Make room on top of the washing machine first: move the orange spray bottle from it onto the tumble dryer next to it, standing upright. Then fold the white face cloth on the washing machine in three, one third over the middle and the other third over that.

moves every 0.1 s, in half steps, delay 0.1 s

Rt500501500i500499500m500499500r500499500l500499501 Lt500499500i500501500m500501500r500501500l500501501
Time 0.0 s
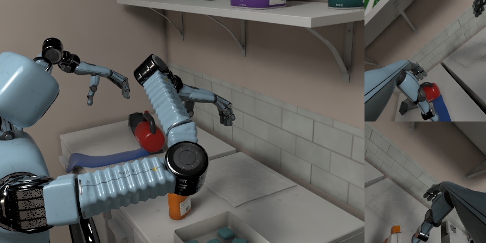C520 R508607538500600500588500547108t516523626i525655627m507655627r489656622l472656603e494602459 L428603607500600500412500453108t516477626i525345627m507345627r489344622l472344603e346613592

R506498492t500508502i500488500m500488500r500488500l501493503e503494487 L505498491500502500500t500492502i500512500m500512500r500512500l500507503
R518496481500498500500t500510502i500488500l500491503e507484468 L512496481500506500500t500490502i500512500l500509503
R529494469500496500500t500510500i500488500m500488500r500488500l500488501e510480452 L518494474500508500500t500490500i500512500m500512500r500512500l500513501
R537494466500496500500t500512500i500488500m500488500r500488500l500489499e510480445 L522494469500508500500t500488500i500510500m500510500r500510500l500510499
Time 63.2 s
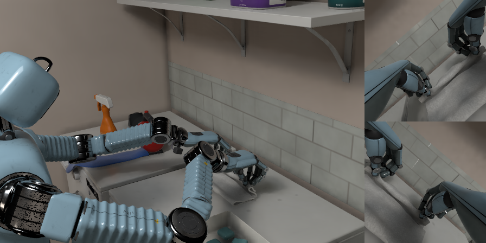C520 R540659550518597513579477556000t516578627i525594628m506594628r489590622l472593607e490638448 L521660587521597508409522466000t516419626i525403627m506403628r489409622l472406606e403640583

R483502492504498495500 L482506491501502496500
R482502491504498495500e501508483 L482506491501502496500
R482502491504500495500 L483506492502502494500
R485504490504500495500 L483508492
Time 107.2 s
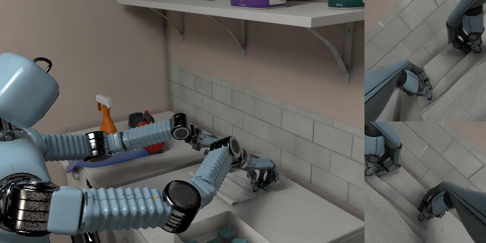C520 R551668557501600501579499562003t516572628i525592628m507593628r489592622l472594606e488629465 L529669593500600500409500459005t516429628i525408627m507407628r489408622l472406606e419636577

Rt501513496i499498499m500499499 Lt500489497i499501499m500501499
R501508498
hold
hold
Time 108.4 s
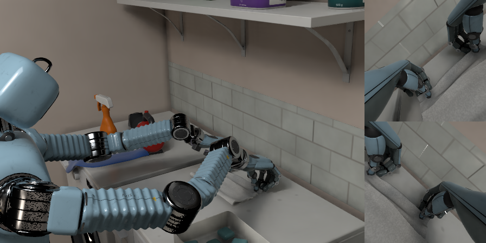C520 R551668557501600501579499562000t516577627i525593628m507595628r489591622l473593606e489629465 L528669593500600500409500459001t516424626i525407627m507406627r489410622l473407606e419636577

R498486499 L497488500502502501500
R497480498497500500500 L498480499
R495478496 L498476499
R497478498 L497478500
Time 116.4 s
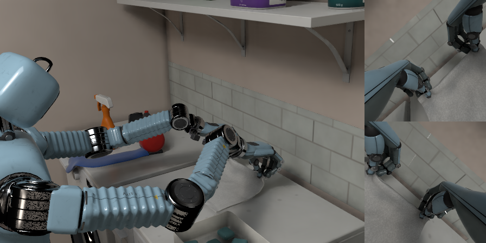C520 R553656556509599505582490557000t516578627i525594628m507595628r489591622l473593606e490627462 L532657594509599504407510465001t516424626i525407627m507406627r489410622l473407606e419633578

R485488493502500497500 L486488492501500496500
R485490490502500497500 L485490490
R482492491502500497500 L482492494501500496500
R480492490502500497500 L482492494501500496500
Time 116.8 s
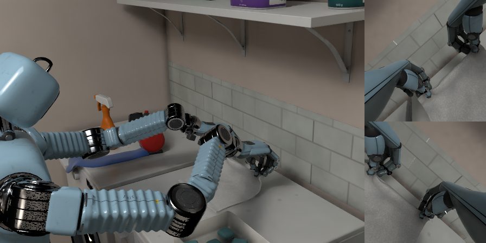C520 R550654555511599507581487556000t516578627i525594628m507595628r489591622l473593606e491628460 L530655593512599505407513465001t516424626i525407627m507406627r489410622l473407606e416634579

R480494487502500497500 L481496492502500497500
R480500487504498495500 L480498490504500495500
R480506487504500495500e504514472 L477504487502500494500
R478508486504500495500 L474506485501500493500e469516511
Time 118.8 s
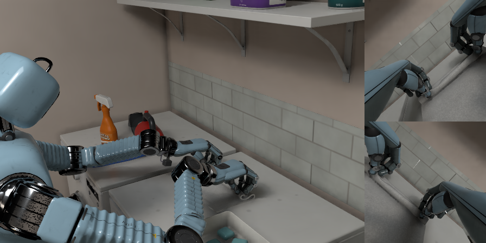C520 R534664546524596516578471555000t516579627i525594628m507595628r489591622l473593606e488644443 L514664585527596511410529466001t516423626i525406627m507406627r489410622l473407606e396649582

R503490500 L500490500
R504482501 L502482501
R505482504 L503480502
R506486505 L505486504
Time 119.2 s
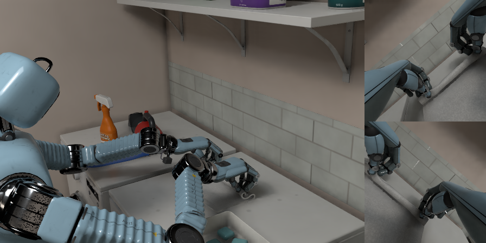C520 R535661547524596516578471555000t516579627i525594628m507595628r489591622l473593606e489643444 L515661585527596511410529466001t516423626i525406627m507406627r489410622l473407606e397648582

R509490505 L508490503
R513494505 L511494506
R517496508 L513498505
R517496511 L515500507
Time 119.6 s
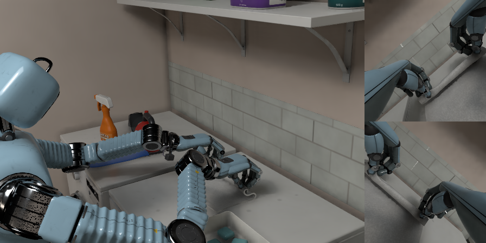C520 R538660548524596516578471555000t516579627i525594628m507595628r489591622l473593606e489641445 L517660586526596511410529466001t516423626i525406627m507406627r489410622l473407606e399647582

R515498510 L513498505
R513500505e503492505 L509498505
R506502502e502494501 L504504501
R500506500e498502499 L498510499
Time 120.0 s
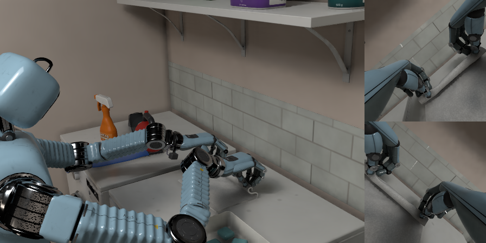C520 R541660550524596516578471555000t516579627i525594628m507595628r489591622l473593606e490640447 L520660587526596511410529466001t516423626i525406627m507406627r489410622l473407606e401646582

R496514499e497510498 L496516499
R494520498e497512495 L494518498
R495512496 L496512499
L498502499
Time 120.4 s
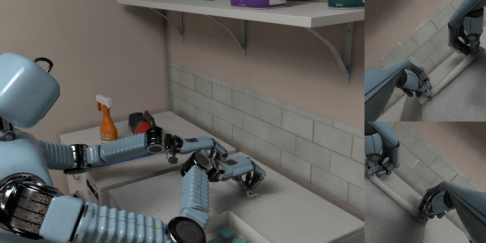C520 R540663550524596516578471555000t516579627i525594628m507595628r489591622l473593606e489642446 L519664587527596511410529466001t516423626i525406627m507406627r489410622l473407606e399648581

hold
R500500500
hold
hold
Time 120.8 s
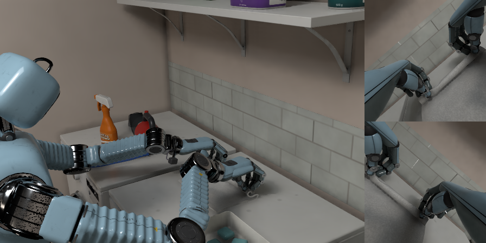C520 R540663550524596516578471555000t516579627i525594628m507595628r489591622l473593606e489642446 L519664587527596511410529466001t516423626i525406627m507406627r489410622l473407606e399648581

Rt501506498i499498499m500499499r500502501l500503500 Lt500499500i500501499m500500499r500497500l499498501
Rt500495501i500509500m500509500r499512501l499512502 Lt500505501i501490501m500490501r500488501l499488502
Rt500484501i501520500m500519500r500523501l499524501 Lt500514502i501479501m500484501r500477501l498479501
Rt500482501i500522500m499517500l500518501 Lt500517501i500477500m500480500l500476499
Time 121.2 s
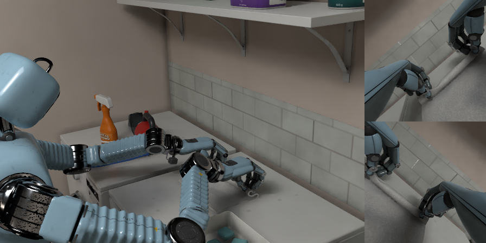C520 R540663550524596516578471555006t516577627i525599628m507600628r489598623l472601608e489642446 L519664587527596511410529466009t516426627i525401628m507400628r489402623l472399608e399648581

Rt501489500i499516499m499515499r500513500l501514499 Lm500484499r500487500
Rt500488500r500509499l501509498 Lr500491499l501491498
Rt500495500 Ll501496499
Rt500499499r500504499 Lt500499498r500496499
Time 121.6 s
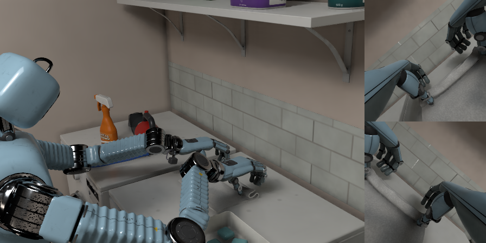C520 R540663550524596516578471555046t516557630i525619627m506619627r489618623l472621607e489642446 L519664587527596511410529466044t516441630i525381627m507382627r489383623l472379606e399648581

Rt500503498 Lt500499498
Rt500502499
Lt500501500
hold
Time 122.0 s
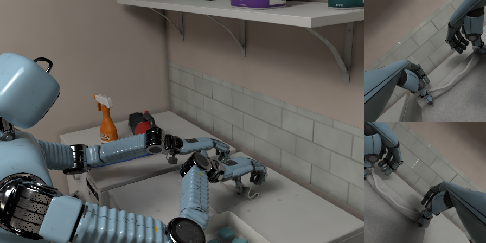C520 R540663550524596516578471555044t516558628i525620627m506619627r489620622l473622606e489642446 L519664587527596511410529466043t516440627i525381627m507381627r489380622l473377606e399648581

hold
hold
R495498496 L495498496
R488498493499500502500 L488498493499500502500
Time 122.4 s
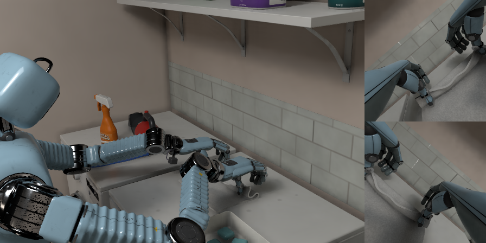C520 R540663550524596516578471555044t516559627i525620627m506619627r489620622l473622606e489642446 L519664587527596511410529466044t516441628i525381627m507381627r489380622l473377606e399648581

R480496490 L481496488498500503500
R474494487498498503500 L478494486499502504500
R471494485496498505500 L477492484499502504500
R468492485498498506500 L475492483498502506500
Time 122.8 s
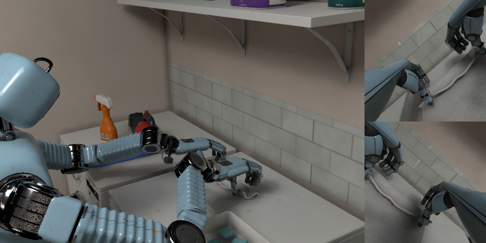C520 R535662547522596515578473556044t516559627i525620627m506619627r489620622l473622606e489642444 L515663584524596510410526467044t516441628i525381627m507381627r489380622l473377606e397648582

R468492485497498508500 L474492482497502508500e489484511
R468492485495498506500 L474490482497502508500
R471492488495498506500 L477488484498502506500
R477494490496500505500 L480492487498502506500
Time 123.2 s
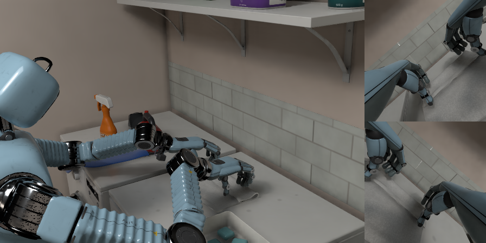C520 R527661544517598512579479558044t516559627i525620627m506619627r489620622l473622606e489642441 L508661580520598508408521467044t516441628i525381627m507381627r489380622l473377606e394645584

R487494495498500503500 L486496492
L494498498500500503500
R498498499
L501498498
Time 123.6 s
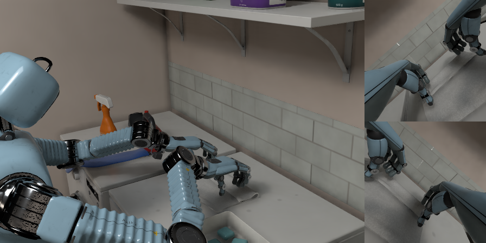C520 R525660543515598511579481558044t516559627i525620627m506619627r489620622l473622606e490641441 L506660579517598507407519468044t516441628i525381627m507381627r489380622l473377606e393645585

hold
R497500498499500502500t500510500i500488500m500488500r500488500l500488500 L497498498499500502500t500490499i500512500m500512500r500512500l500512500
R491500495498498503500t500512500 L491500495498500503500t500489501
R485500493496498505500t500510499i500489500m500489500r500490500l500490500 L486500492498500506500t500489499i500506500m500506500r500510500l500510500
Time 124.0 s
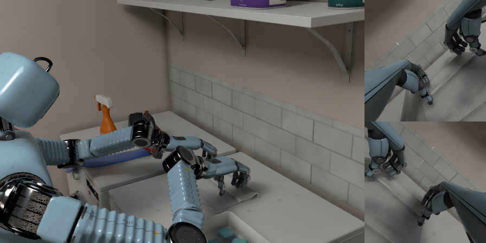C520 R524660542514598510579482559027t516567628i525610627m506610627r489611623l472613606e490641441 L506660578516599506407517467027t516433628i525390627m507390627r489389622l473387606e393644585

R481502492495500506500t500505499r500496500 L483502489497502508500t500494500r500504500
R479504494494498508500t500503500i499500500m500501500 L481506488497502508500i499501500m499500500
R478504493494498508500t500501499i500499500m501500500 L479508488497502510500t500499499i500503500m500503500
R477506490494500508500t500500501m500499500e504490501 L480510487497502510500t500501500i500502500m500501500
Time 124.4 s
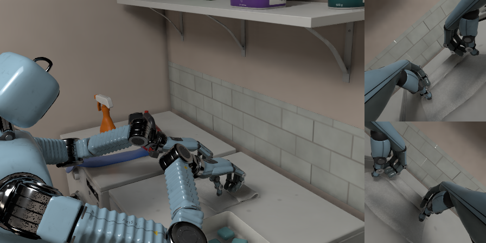C520 R520661541509599507579488560018t516573627i524607627m506607627r489607623l472610606e490641441 L502661576511599504406512468019t516427628i525392627m506391627r489393623l472390606e392644586

R479506491493498509500t500500499i500496500m500497500e504490501 L481510488497502510500t500498499i500504499m500504499
R483508492493498509500t500499500i501500500m500499500e503496502 L481512488497500510500t500501499i500501500m500502500
R485512493494498508500t500499499i500501500 L486512489497500510500m500501500
R488514493495500506500m500501500 L491512493498502509500
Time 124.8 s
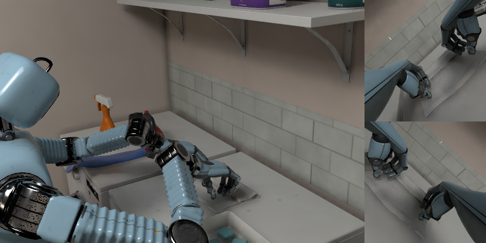C520 R516663539503600502579497561015t516573627i525605627m506605627r489607623l472610606e491640441 L497664573503600502405504468015t516426626i525395627m507394627r489393623l472390606e392643586

R491512495496500505500 L491510495498502506500
R491510498496500505500 L492508497498500506500
hold
hold
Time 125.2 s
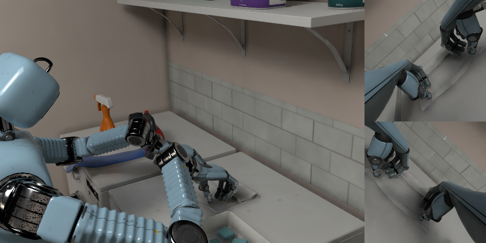C520 R514666538499600499579501561017t516572626i525606627m506606627r489607623l472610606e490640441 L495666572498600500405498469018t516428626i525394627m507394627r489393623l472390606e392643587

R500498500
L500500500
R500502500 L500502500
R500506500501500498500 L498506499500500497500
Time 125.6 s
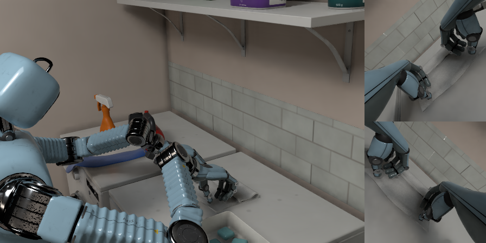C520 R514665538499600499579501561017t516572626i525606627m506606627r489607623l472610606e490640441 L496666573498600500405498469018t516428626i525394627m507394627r489393623l472390606e392643587

R498508499502500497500 L498508499501500496500
R498508499502500497500 L498508499501500496500
R500510500 L498508499
R500508500501500498500 L498506499
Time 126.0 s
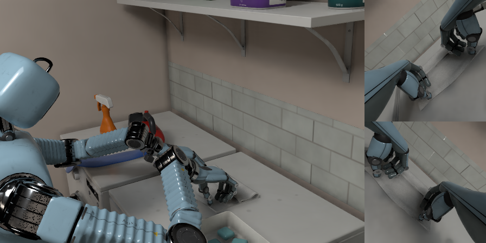C520 R514668538501600500579499561017t516572626i525606627m506606627r489607623l472610606e490642441 L495668572501600501405501469018t516428626i525394627m507394627r489393623l472390606e390645586

R498506499 L498506499
R498506499 L500506500
R500506500 L500506500
R500506500 L498506499
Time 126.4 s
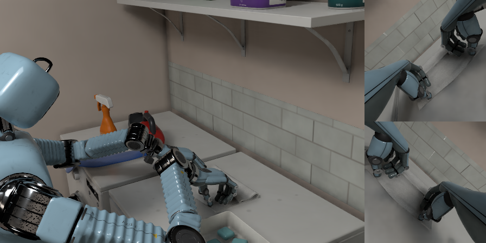C520 R514669538502600501579498561017t516572626i525606627m506606627r489607623l472610606e489643440 L496669572501600501405501469017t516428626i525394627m507394627r489393623l472390606e390645586

hold
R500506500 L500508500
hold
hold
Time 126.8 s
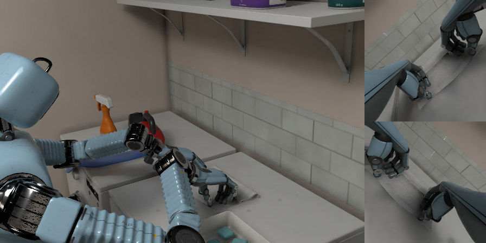C520 R514669538502600501579498561017t516572626i525606627m506606627r489607623l472610606e489643440 L495669572501600501405502469017t516428626i525394627m507394627r489393623l472390606e390645586

hold
L500506500
Lt501501501
hold
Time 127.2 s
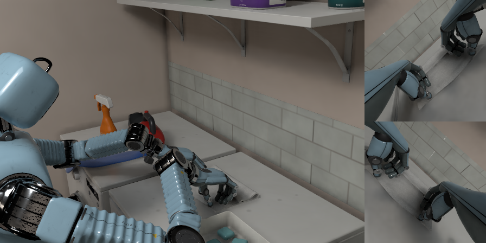C520 R514669538502600501579498561017t516572626i525606627m506606627r489607623l472610606e489643440 L496669572501600501405501469017t516428626i525394627m507394627r489393623l472390606e390645586

Ri501500500
hold
Ri501500501
Ri500500501
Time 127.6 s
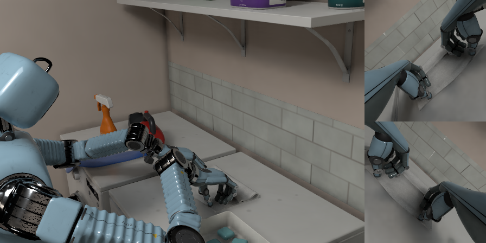C520 R514669538502600501579498561017t516572626i525606627m506606627r489607623l472610606e489643440 L496669572501600501405501469017t516428627i525394627m507394627r489393623l472390606e390645586

hold
Lt500501500m499500501
hold
Rt500498502i500504500m500504500r500503500l500503500 Lt500504502i499496501m500496501r500497500l500497500
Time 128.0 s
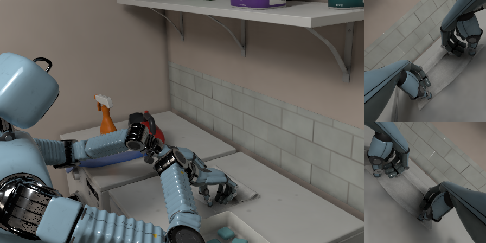C520 R514669538502600501579498561017t516572626i525606628m506606627r489607623l472610606e489643440 L496669572501600501405501469017t516428626i525394627m506394628r489393623l472390606e390645586

Rt501499501 Lt500503501i499495501
Rt501501499i500505500m500504500r500502500 Lt501497499m500496500l500498500
Rt502504498 Li500497500m500497500
R500506500t501502499i499502500m501500500 L497506500t501498499
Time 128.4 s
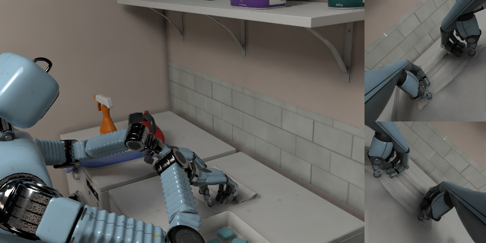C520 R514669538502600501579498561019t517574626i525610627m506610627r489609623l472612606e489643440 L496669572501600501405501469020t517426626i524391628m506390628r489390622l472388606e390645586

Rt500497500m500499500 Lt501502499i501498500
Rt500497500 Lt501502499
Lt500503500i501499500
Rt500499500 Lt500500498m501500500
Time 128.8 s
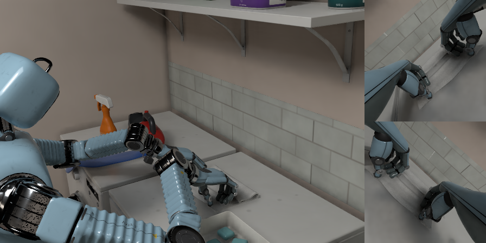C520 R514669538502600501579498561020t517573625i524610627m507609627r489609623l472612606e489643440 L495669572501600501405502469021t517427627i525390627m506390628r489390622l472388606e390645586

Rt499495500i501500500 Lt500500498
Rt500499500 L500504500t500501500i501500500m500501500
Rt499508501i501496500m500495500r500495500l500495500 Lt499500502i500505500m500505500r500505500l500505500
Ri500495500 L500506500t499501501
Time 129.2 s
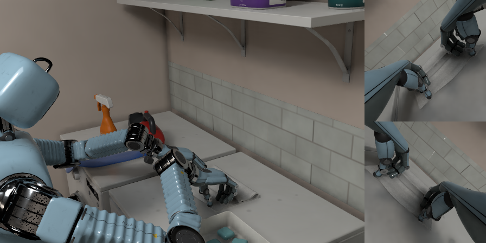C520 R514668538502600501579498561021t517572628i525609627m506609627r489609623l472612606e489643440 L495669572501600501405501469021t517428625i525390627m507390627r489391622l472388606e390645586

Ri500495500m500495500r500495500l500495500 Lt499499500i499505500m500505500r500505500l500505500
Rt500500499i500495500m500495500r500495500l500495500 Li500505500m500505500r500505500l500505500
R500506500t500505498i500495500m500495500r500495500l500495500 L498508499i500505500m500505500r500505500l500505500
Ri500495500m500495500r500495500l500495500 Lt500500499i500505500m500505500r500505500l500505500
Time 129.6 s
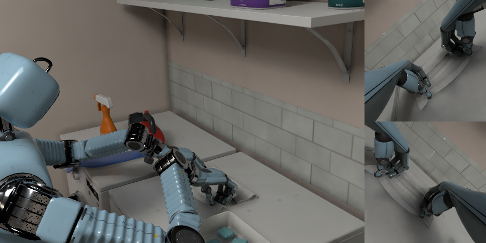C520 R514669538502600501579498561006t516580626i525603627m506602627r489602623l472605606e489643440 L496669572501600501405502469012t516425627i525397627m507397627r489398623l472395606e390645586

Rt500496501i500495501m500495501r500495500l500495500 Lt500498500i500505500m500505500r500505500l500505500
R500506497t500492501i500495500m500495500r500495500l500495500 Lt500495500i500505500m500505500r500505500l500505500
R500508497t500501500i500495500m500495500r500495500l500495500 Li500505501m500505500r500505500l500505500
Rt500502500i500494500m500495500r500495500l500495500 L499508502t500500501i500505500m500506499r500505500l500505500
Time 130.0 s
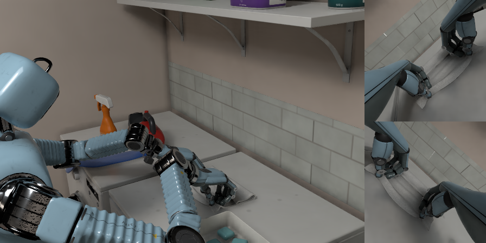C520 R514669538502600501579498561002t516578626i525597627m507596627r489596623l472599606e489643440 L495669572501600501405502469006t516424627i525403627m507401628r489404623l472402606e390645586

Ri499494500m500495500r500495500l500495500 Lt500506501i500506500m499501499r500505500l500505500
Rt500492502i499494500m500494500 L499508502i500506500m499500500
R501508498t500503499i499498500m500499499 Lt500493498i499501500m499502500
R500508497t501507498i499497499m500498499 Lt500489497i499501499m500503500
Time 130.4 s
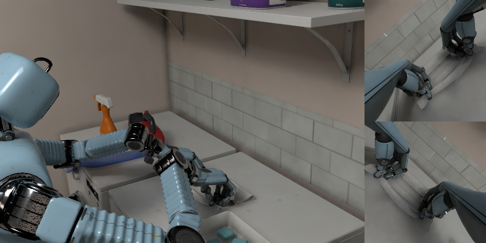C520 R514668538502600501579498561000t516576627i525592627m507593628r489590623l472593606e489643440 L496669572501600501405501469005t516427627i525408627m506403627r489410622l472407606e390645586

Rt501510497i499497499 L499506502t500488497i499501499m500504499
Ri499496499m499497499
R501506498 L499506502m500503499
Lt501492497i499505499m500505499
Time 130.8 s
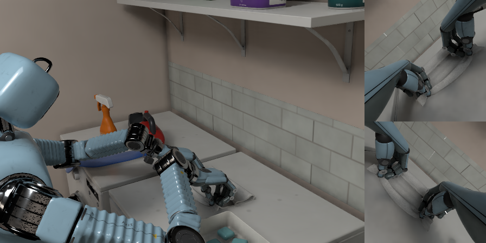C520 R513668538502600501579498561000t516579627i525593627m506594628r489590623l472593606e489643440 L496669572501600501405501469000t516420626i525407627m506403627r489410622l472407606e390645586

hold
hold
R501500498499500502500 L499500502
R503494500498498503500 L499494504500500503500
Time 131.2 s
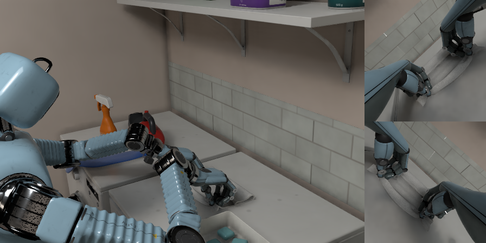C520 R513668538501600501579498561000t516579626i525593627m506594628r489590623l472593606e489643440 L496669572501600501405501469000t516420626i525407627m507404627r489410622l472407606e390645586

R503488500496498502500 L499486504499500504500
R500480500496500502500 L501480506499500504500
R503476502496500505500 L503478505499500504500
R506476505496498505500 L506476505498500506500
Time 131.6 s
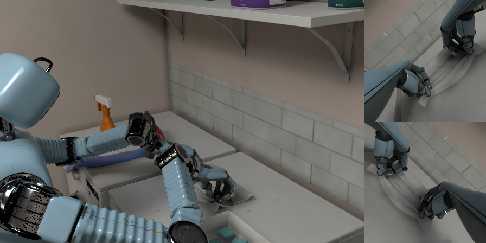C520 R514665538498600498578502562000t516579626i525593627m506594628r489590623l472593606e491640442 L496665573498600500405498469000t516420626i525407627m507405628r489410622l472407606e393642587

R508480503495498506500 L509476505498500506500
R510480503495500506500 L512476504498502509500
R513480503495500506500 L512478504498502509500
R515484504495498506500 L511482506499500507500
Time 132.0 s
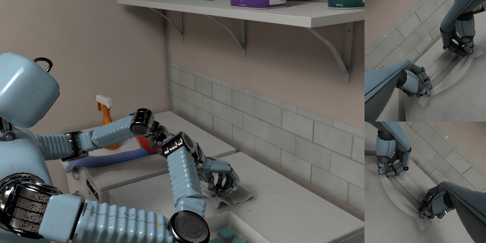C520 R516661539494600495578508562000t516579626i525593627m506594628r489590623l472593606e492636445 L498661574492600498405492470000t516420626i525407627m507405627r489410622l472407606e397639587

R512486504496498505500 L509486505498500506500
R509488505498500503500 L508488503498502506500
R505492504 L505494504
L502498501
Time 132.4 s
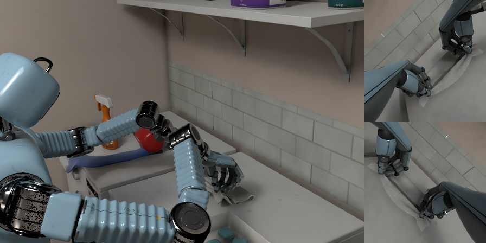C520 R518658540490599492577513563000t516579626i525593627m506594628r489590623l472593606e493632448 L500658575488599497405487471000t516420626i525407627m507405627r489410622l472407606e402635587

hold
hold
hold
hold
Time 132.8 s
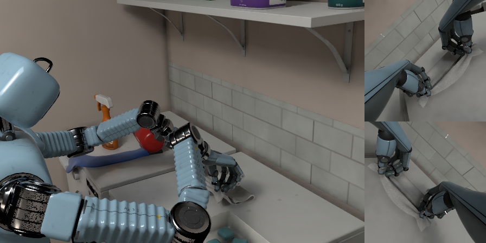C520 R518658540491599492577512563000t516579626i525593627m506594628r489590623l472593606e493632448 L500658575488599497405488471000t516420626i525407627m507405627r489410622l472407606e402635587

L499502502
hold
hold
hold
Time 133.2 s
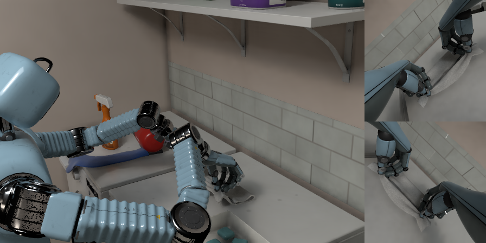C520 R518658540491599492577512563000t516579626i525593627m506594628r489590623l472593606e493633448 L500658575488599497405488471000t516420626i525407627m507405627r489410622l472407606e401635587

R503498502499500502500 L503496502499500502500
R508496503498498503500 L508494503
R510494503498498503500 L512494504499502504500
R512494504496498505500 L513494505499502507500
